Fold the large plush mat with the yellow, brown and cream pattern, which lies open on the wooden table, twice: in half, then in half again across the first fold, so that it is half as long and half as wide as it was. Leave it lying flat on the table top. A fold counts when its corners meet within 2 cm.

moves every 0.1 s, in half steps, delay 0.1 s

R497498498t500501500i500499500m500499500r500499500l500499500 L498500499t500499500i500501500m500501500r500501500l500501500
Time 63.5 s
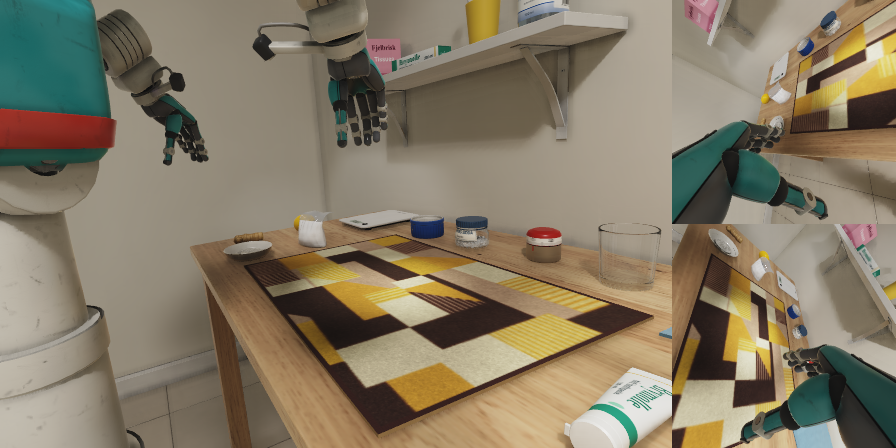C512 R508497357500600500531500595064t510492581i514569582m503570583r492570580l481569568e495463287 L448498392500600500469500405063t510508581i514431582m503430583r492430580l481431568e399453403

R503500502t500512501i500488501m500488500r500488500l500491504 L505500511500506500500t500488501i500512501m500512500r500512500l500509504
R516502509500498500500t500513501i500487501e508514513 L517500532500514500500t500487501i500513501
R528502516500494500500t500513500i500488500m500488500r500489500l500492503e515516523 L529500556500524500500t500487500i500512500m500512500r500511500l500508503
R535502520500492500500t500505500i500499500m500499500l501495501 L539502573501532498500t500495500i500501500m500501500l501505501
R540504524501492498500t501523496i500489499m500493499r500495500l500494501 L543502583501536498500t501477496i500511499m500507499r500505500l500506501
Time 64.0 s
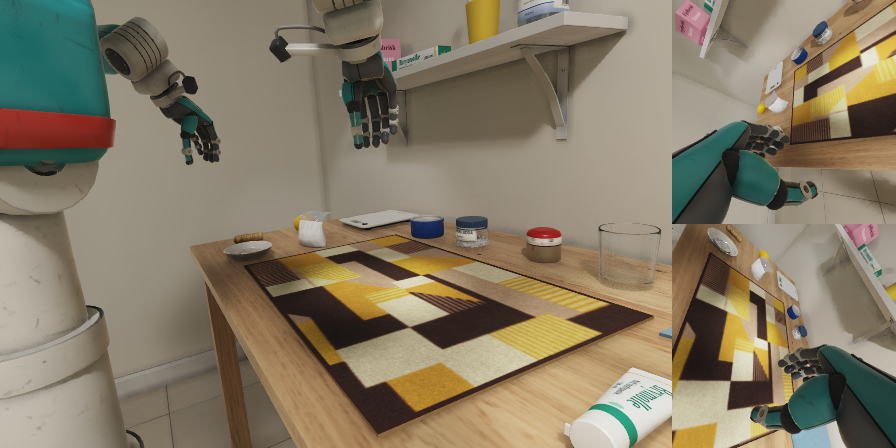C512 R512498359499600500528500596041t510506582i514556583m503557583r492558580l481559572e496465289 L453499400499600500457499410041t510494582i514444583m503443583r492442580l481441572e397451403

R542506523501494498500t500510499i500496500m500497500 L547502586500538500500t500490499i500504500m500503500r500504500
R541504522500494500500t502526492i500485498m500491499 L547502586500538500500t502474492i500515498m500509499
R541504522500492500500t500490501i500503500m500499500 L545502584500538500500t500510501i500497500m500501500e536486499
R539504521501492498500i500504500 L544502579501536498500i500496500e545490496
R535504520501494498500 L540502574501532498500t499517503
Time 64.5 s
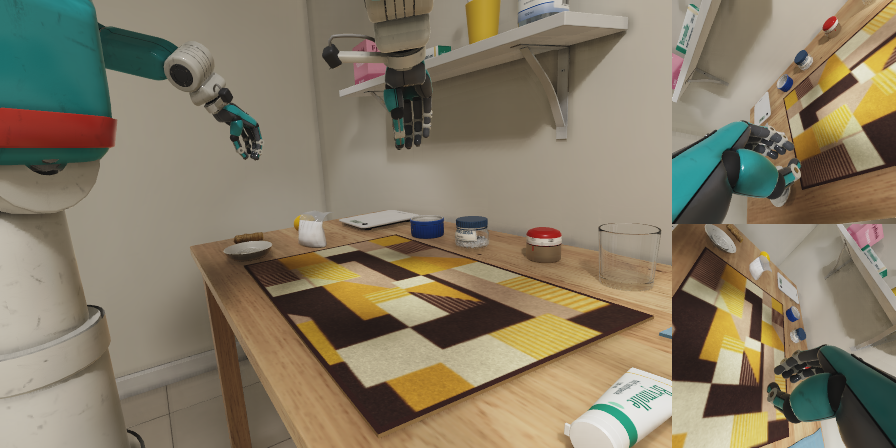C512 R524500366500600500522500598018t511522580i514548583m503551582r492554580l481554572e505462296 L465500423499600499430499429018t511478580i514452583m503449582r492447580l481446572e401447404

R527502517500494500500 L533500561501526498500
R522500514 L525498548501522498500
R513498507 L513498529501514498500
R504498501 L502500511
hold
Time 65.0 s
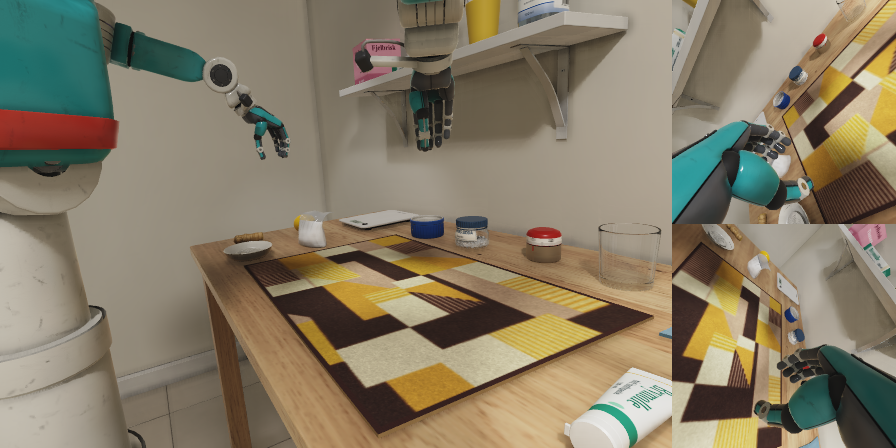C512 R530500370500600500519500598034t510509582i514553583m503553582r492554580l481554572e510460302 L473500436500600500418500443034t510491582i514447583m503447582r492447580l481446572e413449401

hold
L496498495
hold
hold
R495498496 L495498494
R494496495 L493496493
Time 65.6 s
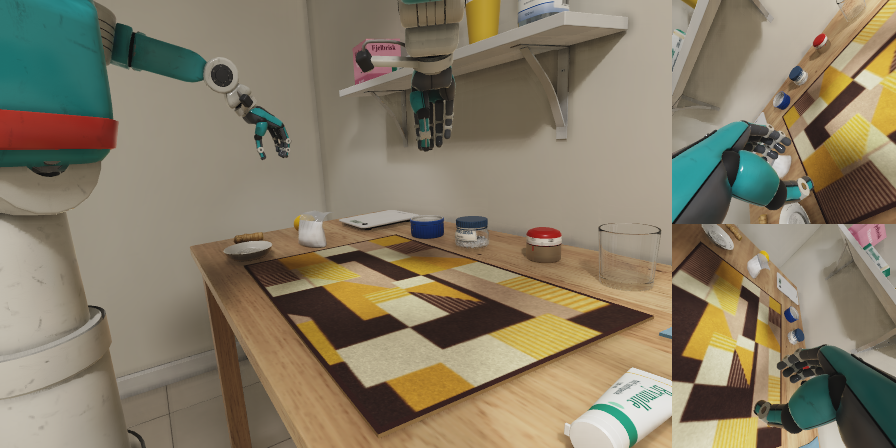C512 R530500370500600500519500598034t510509582i514553583m503553582r492554580l481554572e510460302 L473500436500600500418500443034t510491582i514447583m503447582r492447580l481446572e413450401

L493496493
hold
L495498496
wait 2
R497502498 L495502496
R497510498e502512504 L495510496e502522497
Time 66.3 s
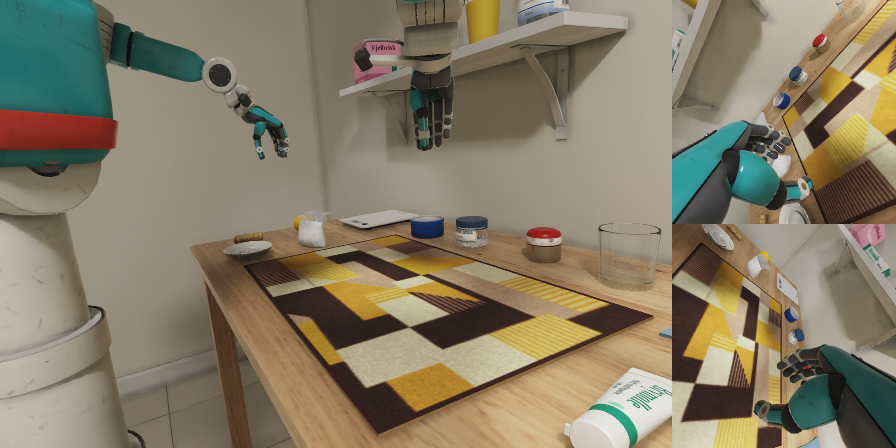C512 R530500370500600500519500598034t510509582i514553583m503553582r492554580l481554572e510460302 L473500435500600500418500443034t510491582i514447583m503447582r492447580l481446572e412449401

R497520498e499528504 L496520495e500540497
R497530498e498544506 L496532495e500554497
R497540498e498550506 L495542496e502560497
R497550498e498552506 L497550498e504564495
R497554498e498552506 L497552498e506564495
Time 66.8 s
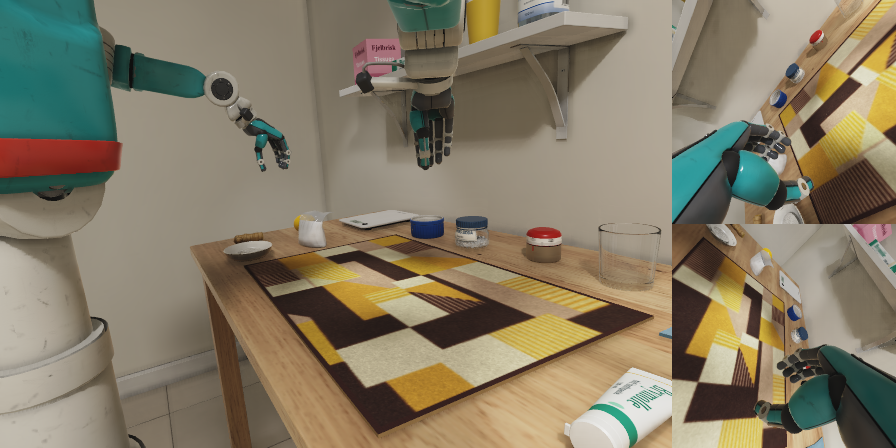C512 R530506369500600500519500598034t510509582i514553583m503553582r492554580l481554572e509468302 L473506435500600500418500443034t510491582i514447583m503447582r492447580l481446572e411459401

R497544498498498499500e500548507 L495544496e504556498
R497538498e501546506 L495540496500502500500e503550500
R497540498500500500500e501546506 L495540496e503550500
R497540498e499546504 L497538498e503550500
R497540498e501544506 L498540496e503550500
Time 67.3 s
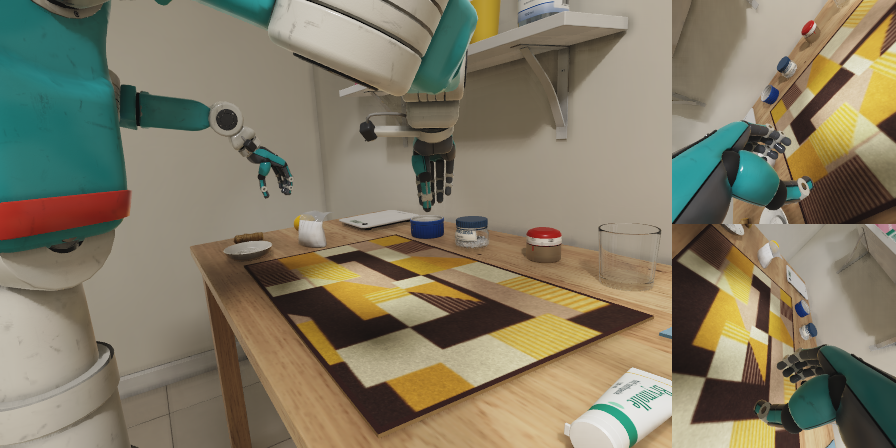C512 R530520369500600499518501598034t510509582i514553583m503553582r492554580l481554572e508481302 L472520435500600500417500444034t510491582i514447583m503447582r492447580l481446572e411474400

R497542498e501546506 L496544495e503552500
R498540499e501546506 L495540496e503552500
R498536499e501544506 L497536498e502548501
R496538499e502544504 L497538498e503548500
R497540498e499544504 L497540498e503550500
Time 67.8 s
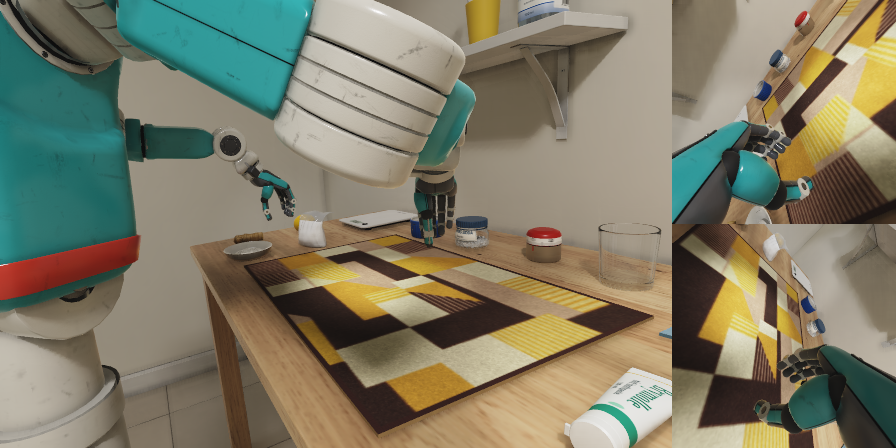C512 R530529369500600500518500598034t510509582i514553583m503553582r492554580l481554572e507493303 L473529435500600500417500444034t510491582i514447583m503447582r492447580l481446572e410487401

R497540498e499544504 L497542498e503550500
R497538498e501544506 L497540498e503550500
R498540499e501544506 L498538496e503550500
R498538499e501544506 L498538496e503550500
R497538498e499546504 L497540498e503552500
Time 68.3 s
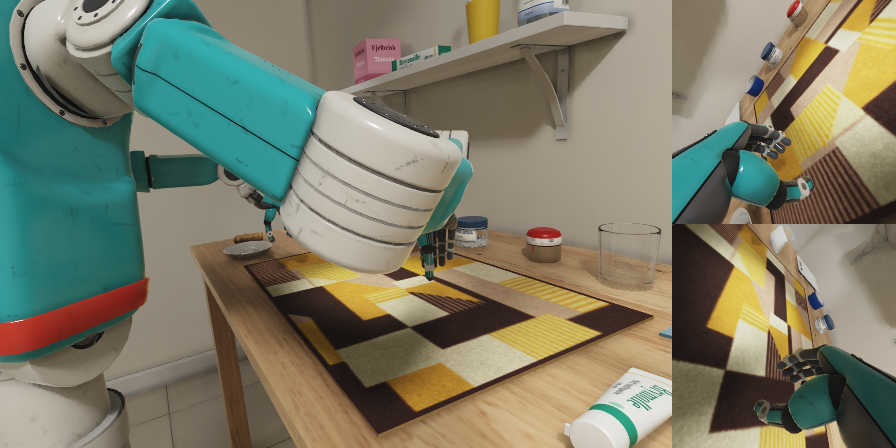C512 R530540369500600500518500598034t510509582i514553583m503553582r492554580l481554572e507505303 L473540435500600500417500444034t510491582i514447583m503447582r492447580l481446572e410500401

R497538498e499546504 L497538498e503554500
R497534498e501546506 L497532498e502552501
R498522499e502538504 L497522498e502542501
R498510499e502522504 Le504526498
hold
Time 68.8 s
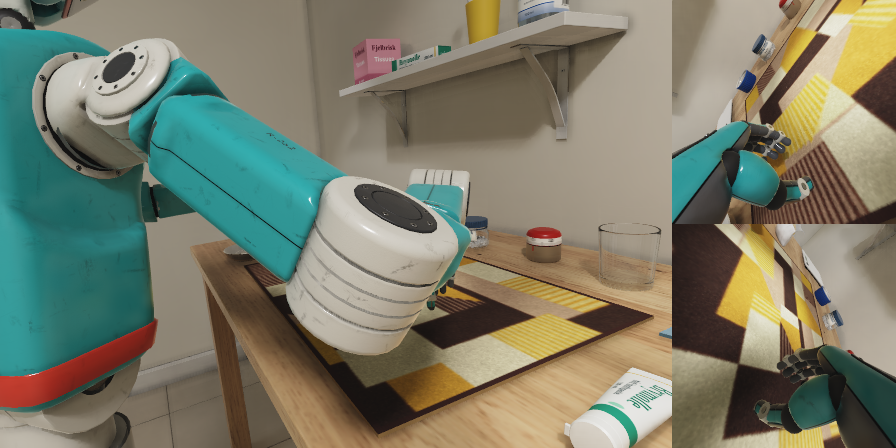C512 R530550369500600500518500598034t510509582i514553583m503553582r492554580l481554572e506516303 L473550435500600500417500444034t510491582i514447583m503447582r492447580l481446572e409513401

hold
R497500498
hold
hold
R498502499501500498500 L497504498
R498516499 L498518499
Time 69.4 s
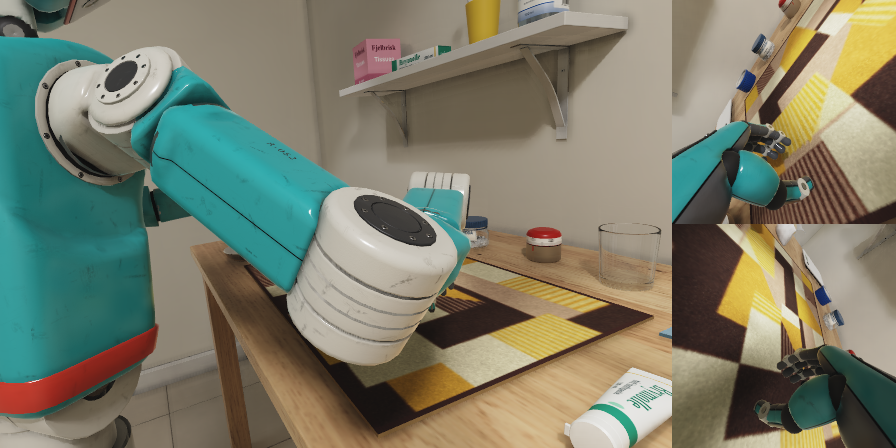C512 R530551369500600500518500598034t510509582i514553583m503553582r492554580l481554572e506517303 L472551435500600500417500444034t510491582i514447583m503447582r492447580l481446572e410515401

R498532499 L498532499501498498500
R498540499 L498540499
R497536500 L498538499
R497520500 L498526499
R498506499 L497514498
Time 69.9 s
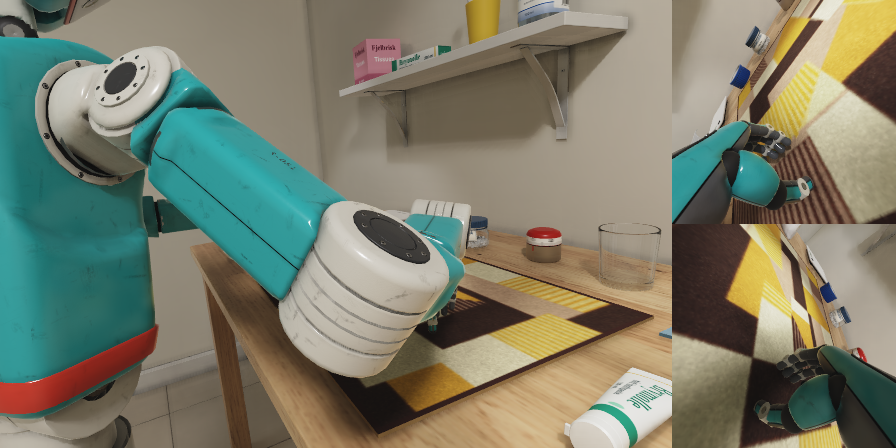C512 R530558370500600500518500598034t510509582i514553583m503553582r492554580l481554572e505519304 L473558436500600500418500443034t510491582i514447583m503447582r492447580l481446572e411517399

R498502499 L497506498
L497504498
R498502499 L497504498
R495504496 L494504495
R488504489 L488502486
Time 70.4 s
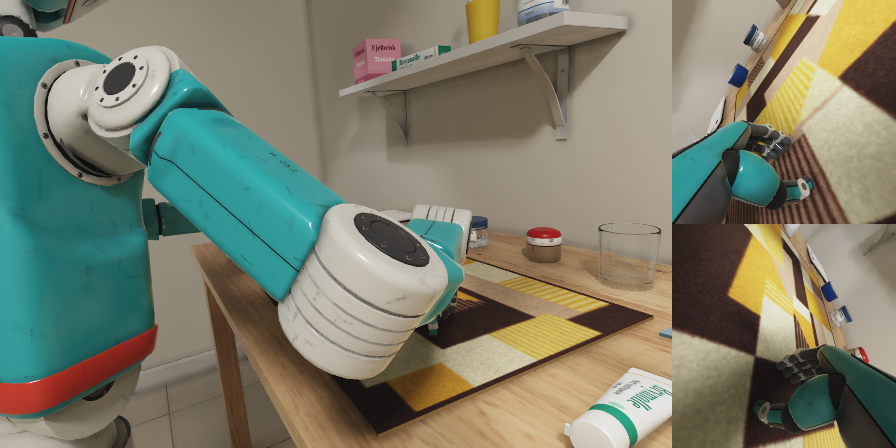C512 R530560370500600500518500598034t510509582i514553583m503553582r492554580l481554572e505520304 L473561436501600500418501443034t510491582i514447583m503447582r492447580l481446572e412518398

R481504482500498500500 L478502476
R474502471 L466502465499498502500t500502501i500502500
R467502464500498500500 L459502458t500503501i500503500m500502501
R464502461500498500500 L458504455500496500500i500504500m500503501
R465502463500498500500i500498500 L458504455t500504500
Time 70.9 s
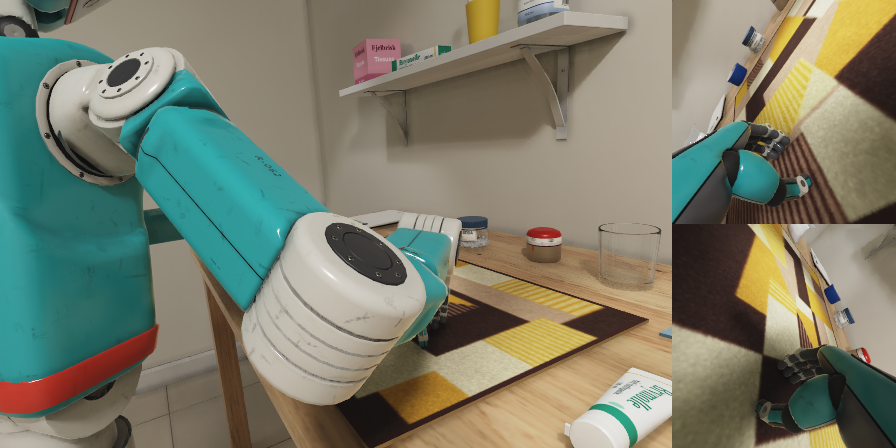C512 R526561365501600500517500599034t509510582i514554583m503554582r492554580l481554572e500520299 L468561430500600500418501442034t510489582i514445583m502445583r492447580l481446572e403522398

R467502461500498500500m500498500 L460504453t500505500m500504500
R467502461500498500500 L460504456499498502500t500506500i500503500
R469504465t501498501i501497500 L463504459m501505499
R472504470499498502500t501497501 L465504463499498502500t500506500
R477504474t502497501i501496500m501497501 L471504469t500506500i501501500m501505499
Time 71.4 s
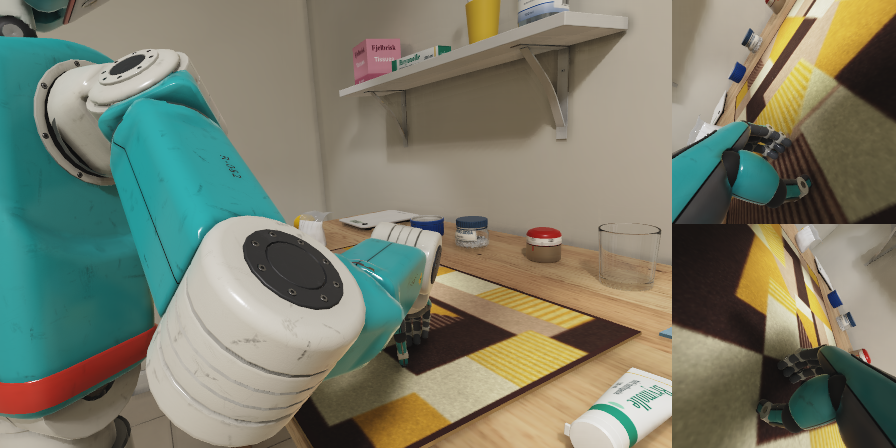C512 R517561355501600501515499599034t509511582i514554583m502554583r492554580l481554572e492518291 L458561419501600501420501440032t510489582i514449583m502446583r492447580l481446572e392526395

R481504479500498500500 L478504476497498500500
R488504486500498500500t503496500 Lt500506501i501500500
Rt503495500 L493504493i500499500
Rt503495500i500497500m500496500
Rm500496499 Lt500506500i500498500
Rt503494500i500498500m500497499l501501500 Lt500507500i500497500m500503500r500499500l501499500
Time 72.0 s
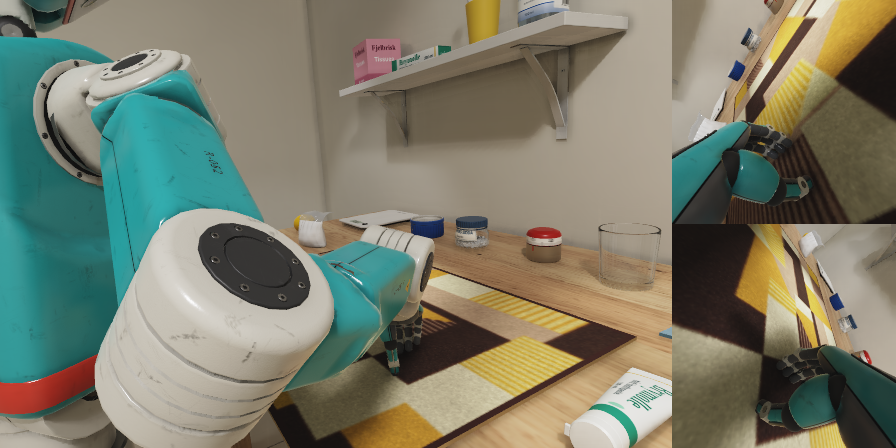C512 R515561352501600501514499599034t509510582i514553583m503554583r492554580l481554572e488517288 L455561415500600500420500439032t510490583i514449583m503447583r492447580l481446572e387527393

R499494494499496502500t503481499i500512500m501511500r500512500l500512497e505500504 L492490497t500520498i500483500m501489501r500488500l500489497
R503476492496488502500t504475496i500519499m501518500r500514500l500514495e508498503 L486466499t501527494i500477497m501482500r500483500l500486495
R512464487499478502500t503475493i499519497m501519499e512496504 L474442506500490500500t501524493i500481497m501481499
R523462482502470501500t499494498i499508498m500509499r500508499e515496506 L459426515500478500500t500505499i500494499m499490499
R537468473504466501500t497504502i500501500e521492508 L445422522500470500500t500495502i500501501m499498499l500498499
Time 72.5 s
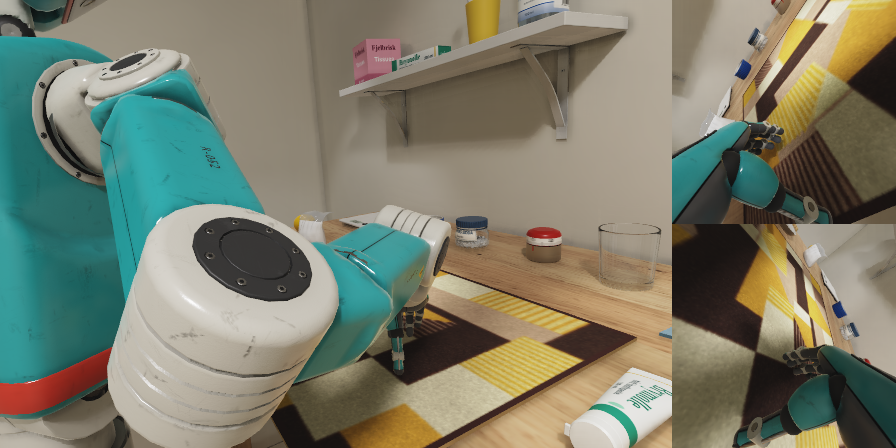C512 R516557351500600500506500600064t513488580i514569582m503569583r492566581l482566569e489516288 L452554416500600500422500438063t511514579i514429581m504432583r492432581l481433568e385525395

R551474463507464500500t498507503m499499500e529488508 L435426525500470500500m499501500
R558482458507464500500t499505502 L427438529500470500500t500495502
R558486458507466500500 L422448532500472500500
R550492462506468502500m500499500 L421458534500476500500
R539502467504470501500 L424468534500478500500
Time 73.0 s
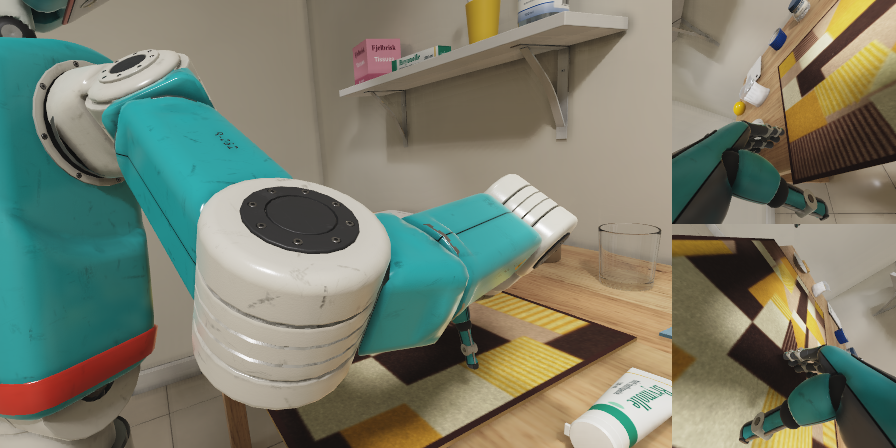C512 R530551341498600506472494596064t510492581i514570582m503571583r492570580l482567568e496514291 L434536424500600500442500418063t510508581i514430582m503430583r492430580l481431567e374517397

R529508474503474500500 L436478527500482500500
R520508480503480500500 L448486521502486501500
R512506487500486500500 L465492514
hold
R500500497
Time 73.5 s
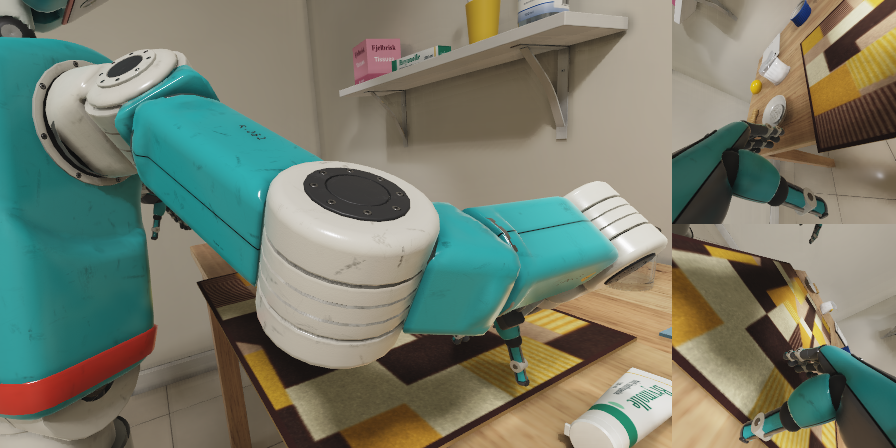C512 R537552336496600507455492589064t510492581i514570582m503570583r492570580l482567568e503512295 L421532430500600501453500412063t510507581i514430582m503430583r492430580l481431567e364511394

L497500498
hold
R498502499
R503514502501500498500
R506528505503498500500
R508534506
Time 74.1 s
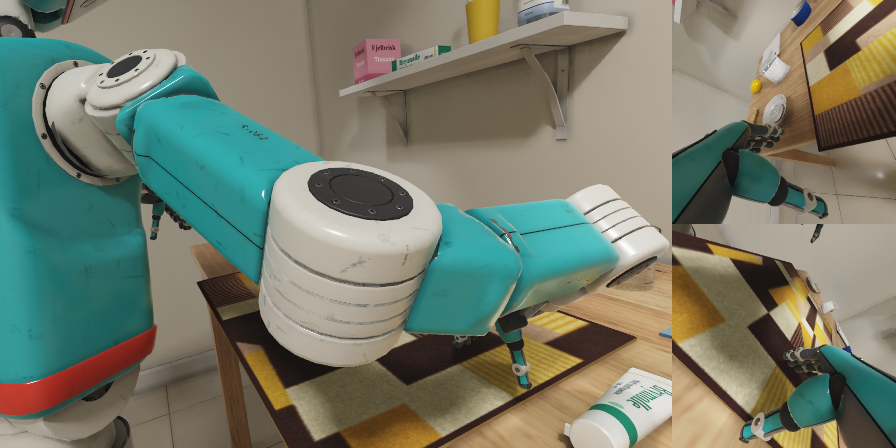C512 R537554336496600507455492589064t510492581i514570582m503570583r492570580l482567568e503513296 L420532430500600500452500412063t510507581i514430582m503430583r492430580l481431567e364511393

R508530506
R505514504
hold
R498500499
hold
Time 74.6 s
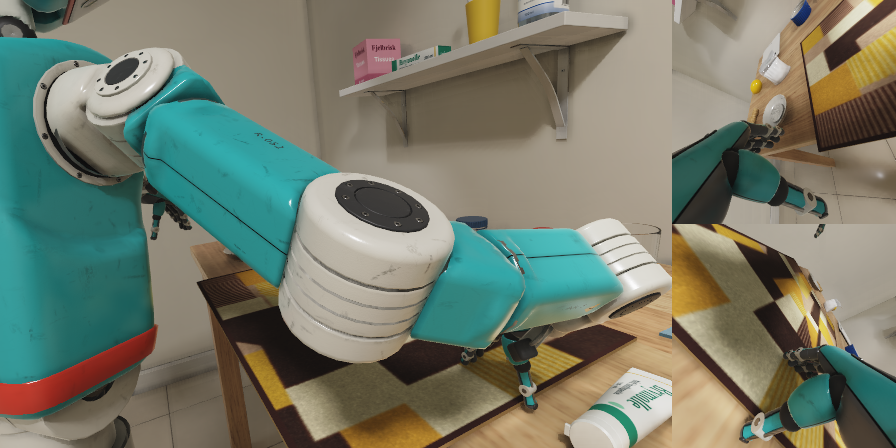C512 R539560337496600508454491588064t510492581i514570582m503570583r492570580l482567568e505514300 L421532430500600500452500412063t510507581i514430582m503430583r492430580l481431567e364511393

hold
R498502499
hold
Rt499506501i500495501m500495500r500494500l500497502
hold
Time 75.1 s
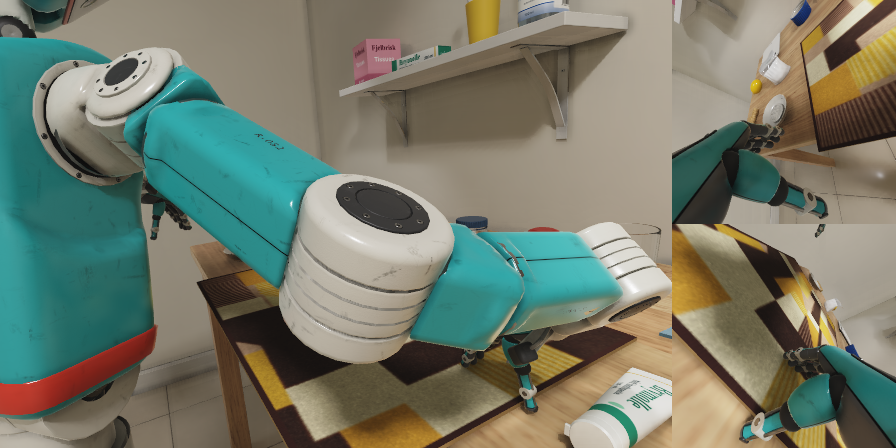C512 R539560337496600508454491588064t510492581i514570582m503570583r492570580l482567568e505515300 L420532430500600500452500412063t510507581i514430582m503430583r492430580l481431567e364511393

Ri500494500m500495500r500494500
Rt500506501i500497500m500499500
R496500499t501517500i499492501m500496500r500495500l500496501
R496502499t500508501i500496501r500494500l500495502
R497504500t501515499i500492500m500494500
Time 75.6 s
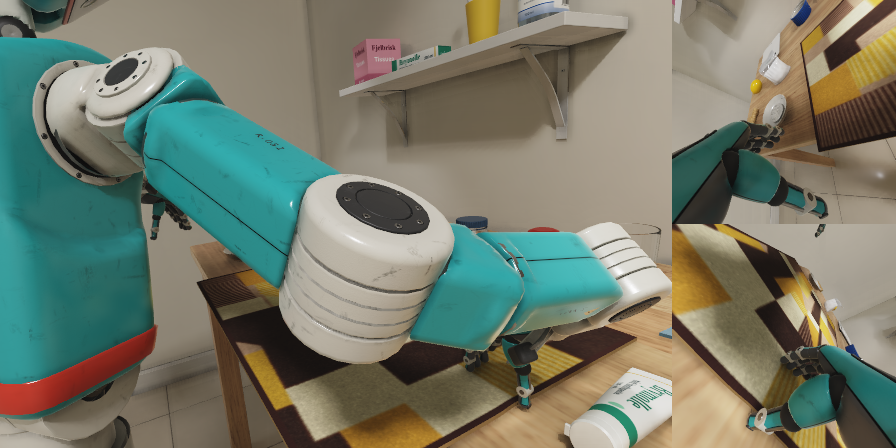C512 R539560337496600508454491588051t510502583i514562583m503564583r492563580l482563570e505515300 L420532430500600500452500412063t510507581i514430582m503430583r492430580l481431567e364511393

Rt500498499i500500499m500495500r500496500l500497501
R498500499i500500499m500495500
R498502499t500503499i500498500m500496500r500494500l500494500
Rt501516497i500491499m500494499
R498502499t502526493i500486499m500491499
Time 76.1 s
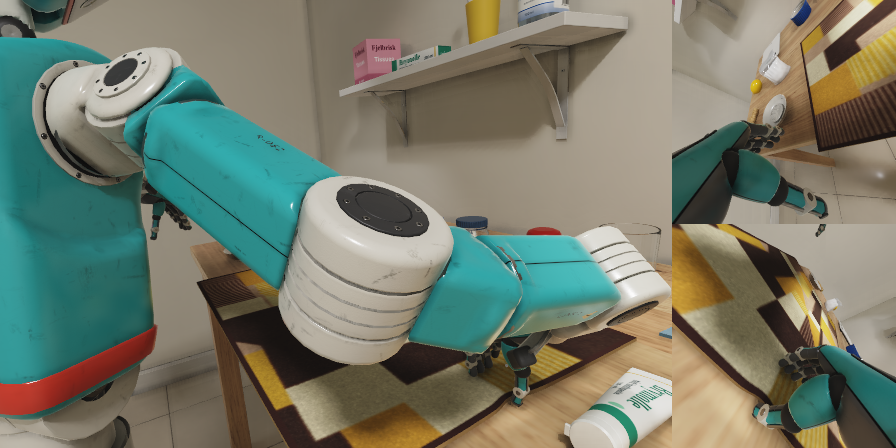C512 R539561337496600508454491588041t510507582i514557583m503558583r492556580l482557572e505515300 L420532430500600500452500412063t510507581i514430582m503430583r492430580l481431567e364511393

Rt501519496i500489499r500497500l500497500
Rt501508498m500492499r500495500l500495500
R498504496t500499501m500492500r500493500l500494500
Rt500496502i500494500m500494500l500495500
Rt500496502i500496500
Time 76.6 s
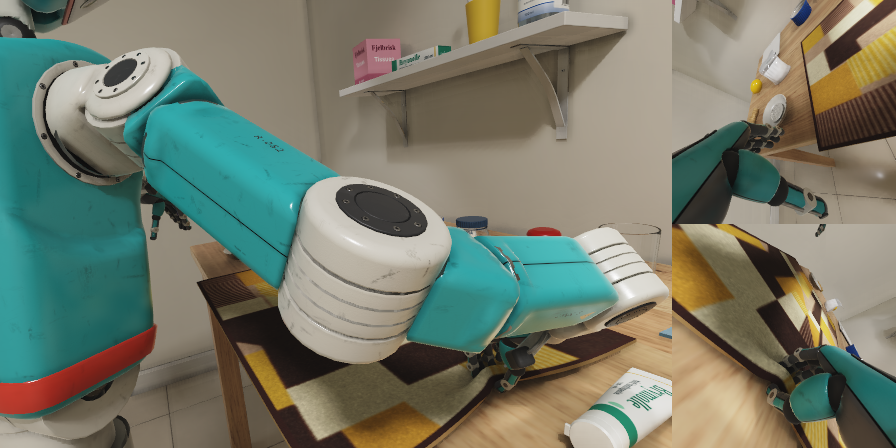C512 R539561338496600508454491588019t510525579i514552583m503554582r492549580l482550572e505515301 L420532430500600500452500412063t510507581i514430582m503430583r492430580l481431567e364511393

Rt500496501
Rl500499500
R500506497t500498500i500497500m500495500r500501500l500501500
Rt500502500i500495500m500499500r500498500l500498500
hold
Ri500494500
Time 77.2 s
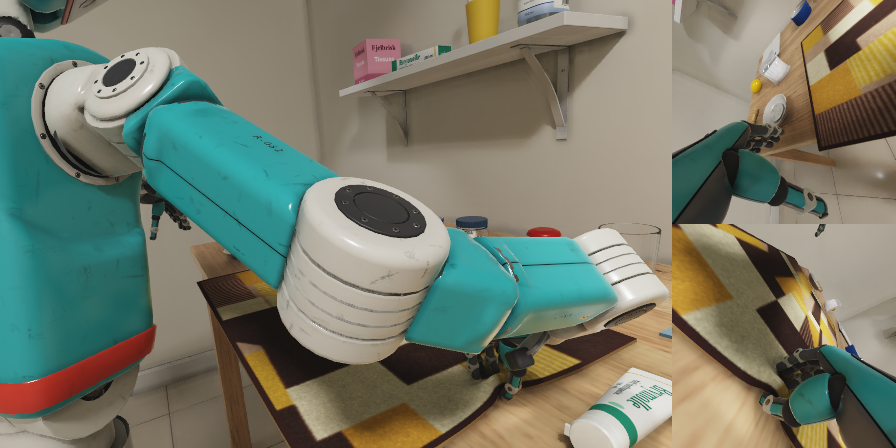C512 R539561338496600509454491588027t510516582i514552583m503554583r492545580l481547572e505515301 L420532430500600500452500412063t510507581i514430582m503430583r492430580l481431567e364511393

R500504497m500499500
Rm500499500
Rt500507498i500495499m500498500r500503500l500503500
Rt502519493i500488497m500494499
Rt503528486i500482495m500491498
Rt504525486i500481495m500490498
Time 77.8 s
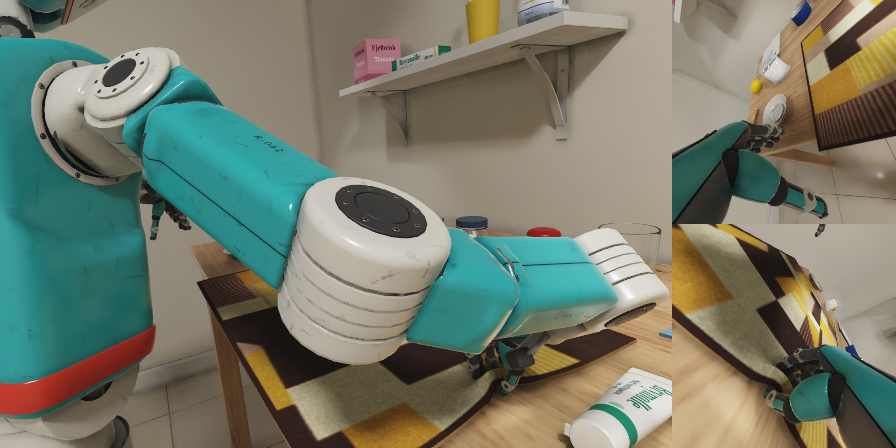C512 R539561338496600508454491588017t510526580i514551583m503553582r492546580l481547572e505515301 L420532430500600500452500412063t510507581i514430582m503430583r492430580l481431567e364511393

R499506494t503518489r500499500
Rt503517490i499481495m500492499r500498500l500498500
hold
Rm500492498r500497500
Rt503517489i499480494m501491498l501498500
Rr500497500
hold
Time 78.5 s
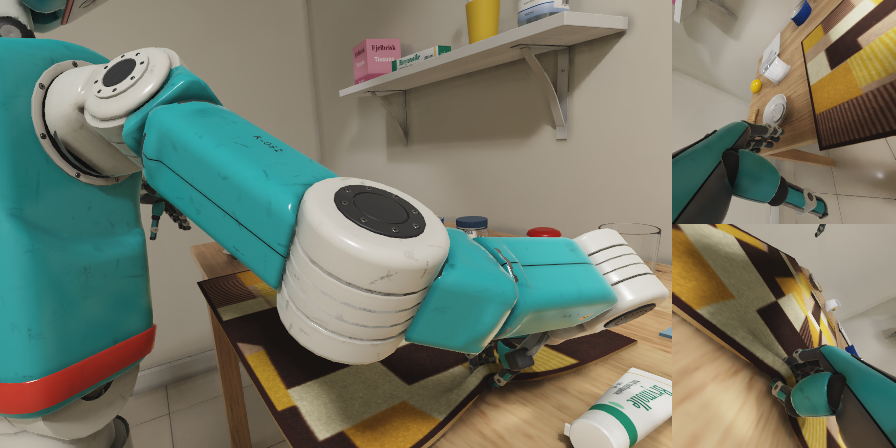C512 R539561338496600509454490588008t510531578i514549583m502550582r492546580l481545572e505515301 L420532430500600500452500412063t510507581i514430582m503430583r492430580l481431567e364511393

Rt503518488r500497500
R501500498500500500500
R499492502498500499500i500480494
R496480505497500498500m500494498l500499500
R494460508497498498500t504519488i500481494m500494498r500497500
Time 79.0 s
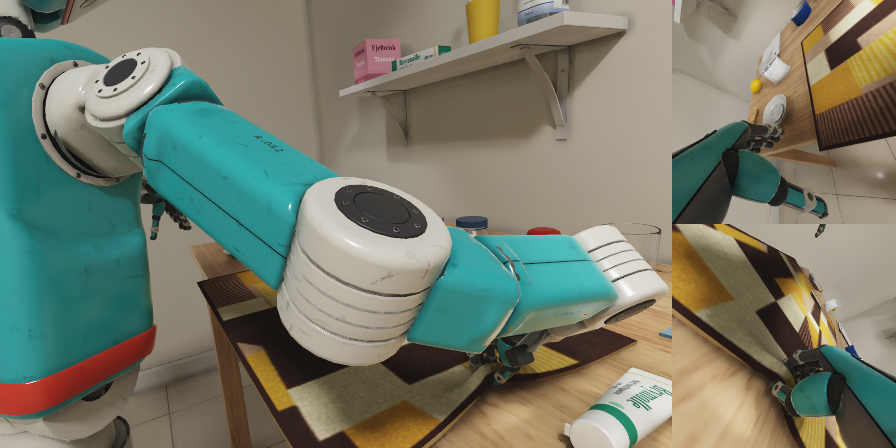C512 R539560338496600508454491588006t510531579i513547583m503546582r492544581l482544572e505515300 L420532430500600500452500412063t510507581i514430582m503430583r492430580l481431567e364511393

R491442509494498498500
R494432505m500494498
R498430499497500498500t504520487i500481493m500494498l500499500
R505434486
R511440471m500493498
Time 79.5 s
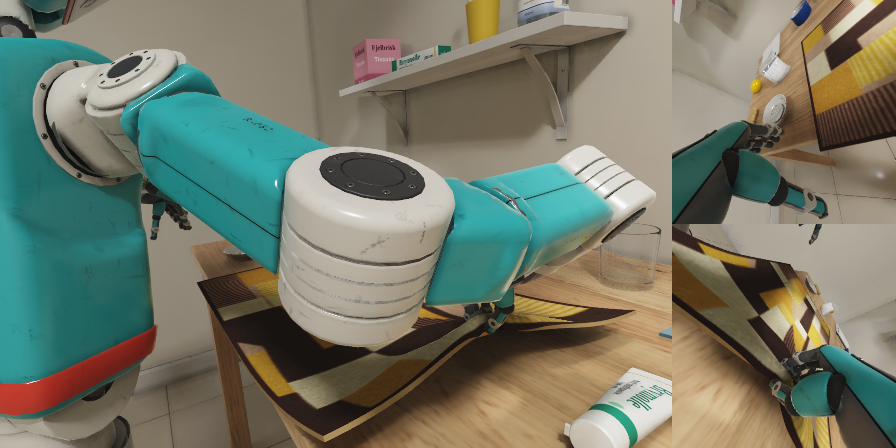C512 R538545339498600504453495588006t510531579i513547583m502546582r491544581l482543572e505511297 L420532430500600500453500412063t510507581i514430582m503430583r492430580l481431567e364511393

R517448463r500496499
R519458460
R517470463
R513478468
R508486479
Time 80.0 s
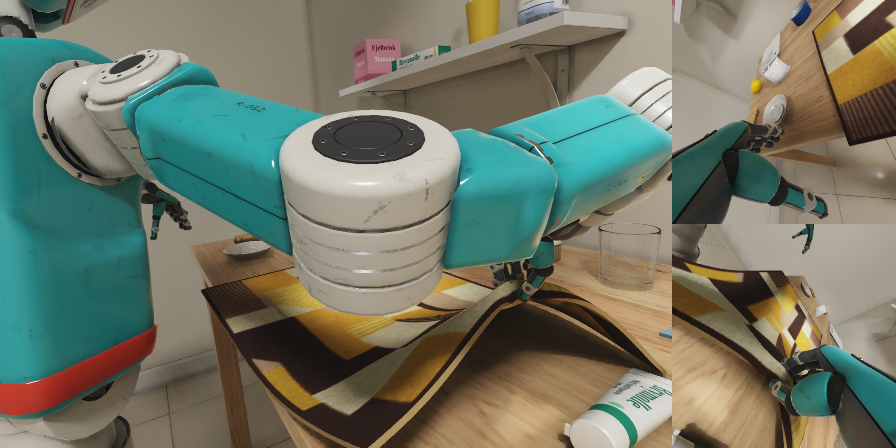C512 R542535331498600504453495588006t510531579i513547583m502545582r491544581l482542572e506506296 L420532430500600500452500412063t510507581i514430582m503430583r492430580l481431567e364511393

hold
R500496497t504521486
hold
hold
Rl500499500
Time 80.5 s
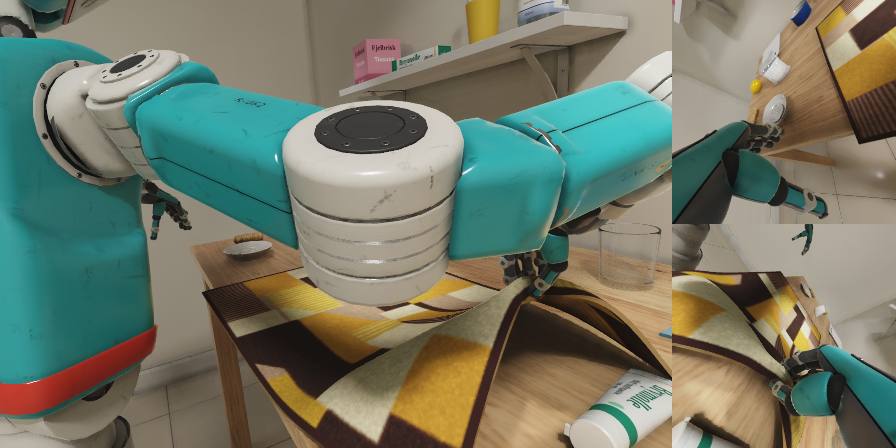C512 R544533328498600504453495588006t510531579i513547583m502545582r491544581l482542572e507505296 L420532430500600500452500412063t510507581i514430582m503430583r492430580l481431567e364511393

Ri500480493
hold
hold
hold
Rr501496499
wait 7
Re501512508
Re502522514
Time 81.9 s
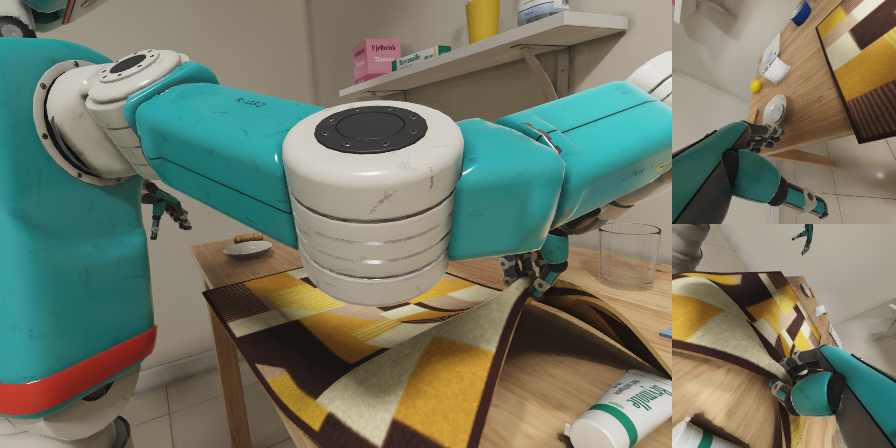C512 R544533328498600504453495588005t511531579i514546583m502545582r492543581l482541572e507505296 L420532430500600500452500412063t510507581i514430582m503430583r492430580l481431567e364511393

Re503526517
R494498505e503524517
R484498525503500502500e498522513
R471498550509500504500
R460498572514500508500m501493498
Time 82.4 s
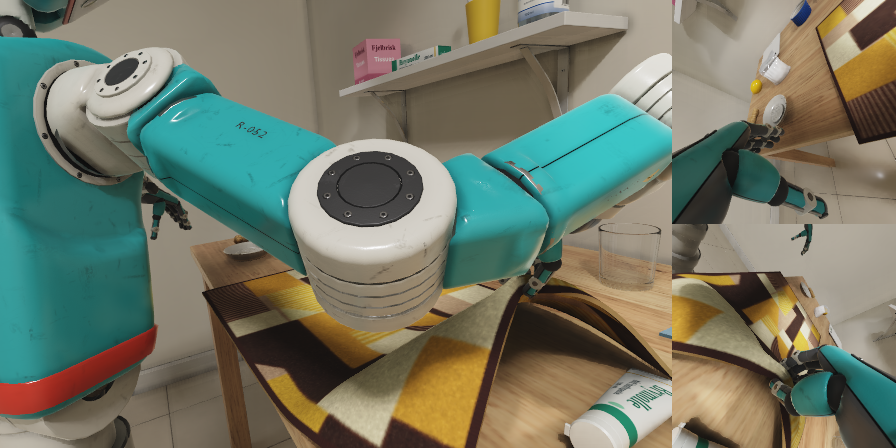C512 R543533331497600505453494588005t511531579i514546583m502545582r492543581l482541572e507511300 L421532430500600501452500412063t510507581i514430582m503430583r492430580l481431567e364511393

R454496588516500509500
R451496595516500509500
R448494596513500507500t503521486
R448488596
R448484596
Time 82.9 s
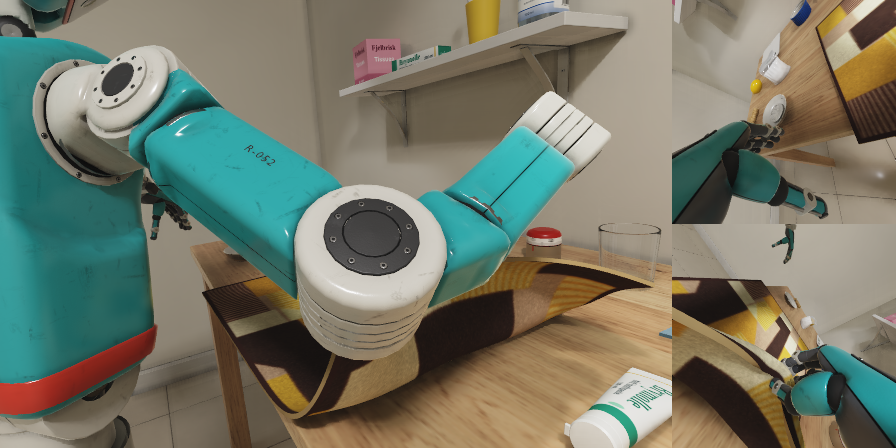C512 R531533353491598516454481587005t511531579i514547583m503545582r492542581l482541572e506518304 L420532430500600500452500412063t510507581i514430582m503430583r492430580l481431567e364511393

R448484596l500499500
R448488596502500497500
R448494598499500492500e539466541
R448496596497500488500
R453498582497502488500
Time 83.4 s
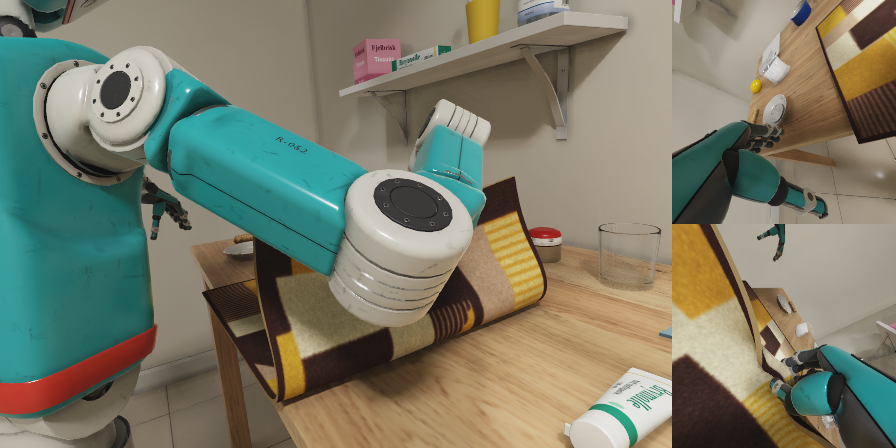C512 R518530379493598516453482586005t511531579i514547583m503545582r492542581l482540572e513515312 L420532430500600500452500412063t510507581i514430582m503430583r492430580l481431567e364511393

R461498571497502490500
R466502564495502489500
R466502567493502485500
R462502573490502483500i499480492
R456506582487504481500
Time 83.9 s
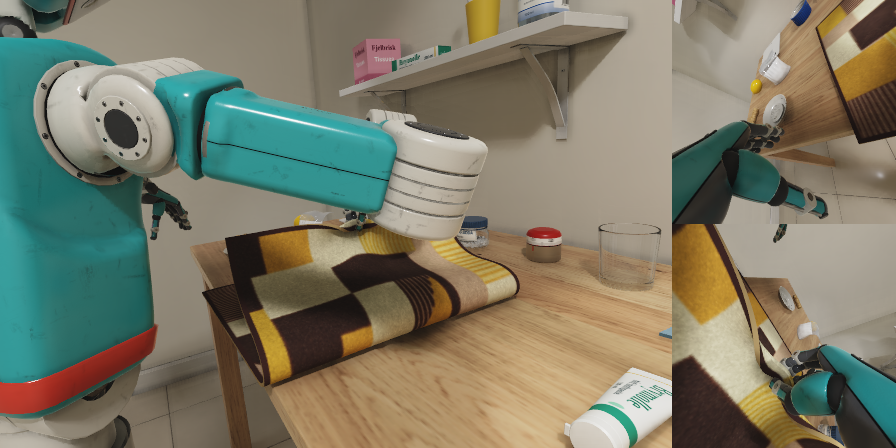C512 R509531398503599511452492587005t511531579i515546583m503545582r492542581l482540572e519507328 L420532430500600501452500412063t510507581i514430582m503430583r492430580l481431567e364511393

R450514590484504478500
R448522596483504475500i496481493
R448528596482504474500t501522485r500498499
R450538590481504479500
R455548583482504484500m500493497
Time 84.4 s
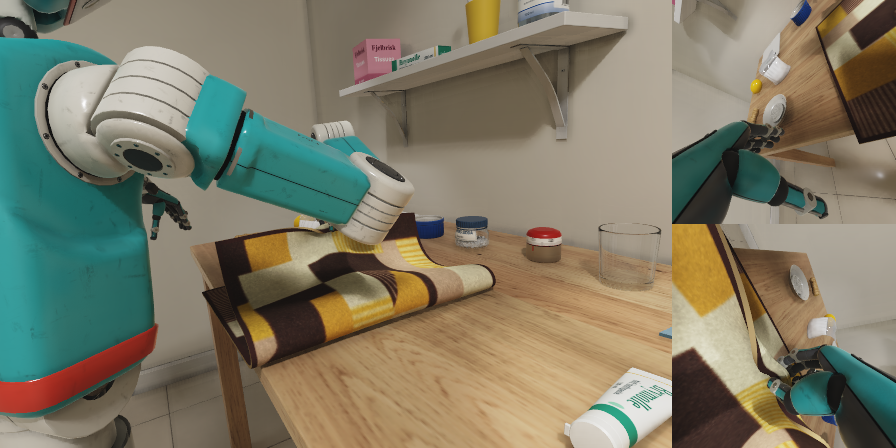C512 R497536422523597496456514589005t513530580i518544583m503544582r492541581l482540572e509513358 L420532430500600500452500412063t510507581i514430582m503430583r492430580l481431567e364511393

R460556572484504488500r500498500
R469562559486504492500t502524484
R478560541491502496500
R485552524
R491532509498500499500
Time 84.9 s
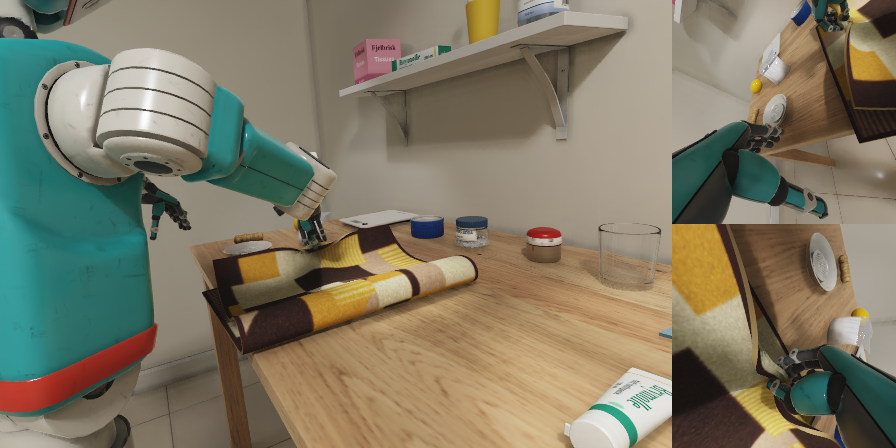C512 R488550440532593481461531586005t513530580i518544583m503544582r492540581l482540572e487509378 L420532430500600500452500412063t510507581i514430582m503430583r492430580l481431567e364511393

R497512498l500499500
Rm500493497
hold
hold
hold
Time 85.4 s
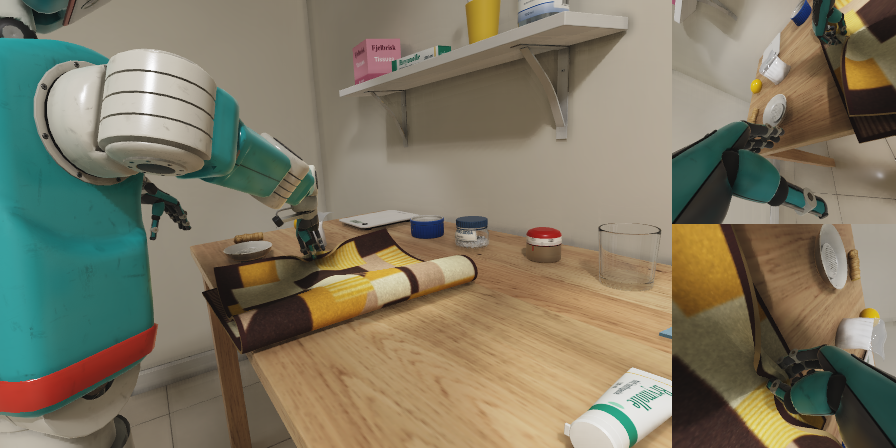C512 R487554442533592480461532586005t513530580i518544583m503544582r492540581l482540572e480505382 L420532430500600500452500412063t510507581i514430582m503430583r492430580l481431567e364511393

hold
Rt501518489i496486495m500497498r500501500l499503501
Rt498498500i497500500m500506501r500511501l498512501
Rt497476502i497513500m500515500r500518500l499517500
Rt498471501i498517499m500517500l500516499
Rt499469500i498517499r500512499l501511498
Rt500484499i499509499m500506500l502506499
